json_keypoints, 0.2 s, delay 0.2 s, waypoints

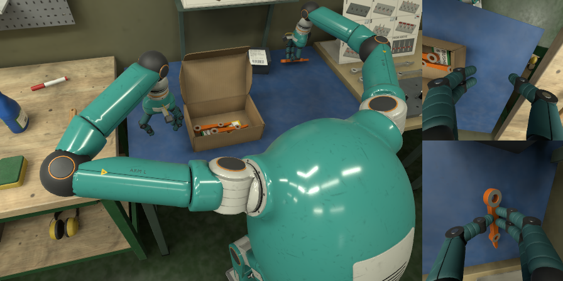R 641 -421 891, 12 -3 -99, 96 -24 12, 2, tips 0 -7 142, 12 13 146, -12 12 147. L 389 291 992, 5 0 -100, 1 100 0, 56, tips 0 37 145, 12 -36 147, -12 -37 147. Base. Camera -157 410 1608, 55 -29 -78, -44 -90 3
{"right": {"points": [626.8, -417.2, 1010.5, 630.5, -418.3, 890.1, 651.8, -423.6, 892.8], "thumb": [0.0, -6.6, 141.7], "index": [11.5, 13.1, 146.4], "middle": [-11.5, 12.2, 147.0]}, "left": {"points": [382.5, 290.6, 1111.6, 389.3, 329.0, 991.9, 388.3, 252.6, 991.7], "thumb": [0.0, 37.2, 145.4], "index": [11.5, -36.1, 146.9], "middle": [-11.5, -36.5, 146.7]}, "base": [0.0, 0.0, 0.000]}

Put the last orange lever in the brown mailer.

{"right": {"points": [626.7, -417.5, 1005.1, 631.6, -418.6, 884.8, 650.9, -423.3, 887.3], "thumb": [0.0, 10.1, 132.7], "index": [11.5, -6.3, 137.1], "middle": [-11.5, -8.2, 137.1]}, "left": {"points": [382.1, 290.8, 1111.6, 388.8, 329.1, 991.8, 388.7, 252.6, 991.8], "thumb": [0.0, 37.1, 145.3], "index": [11.5, -36.2, 146.8], "middle": [-11.5, -36.6, 146.7]}, "base": [-0.3, 0.2, 0.000]}
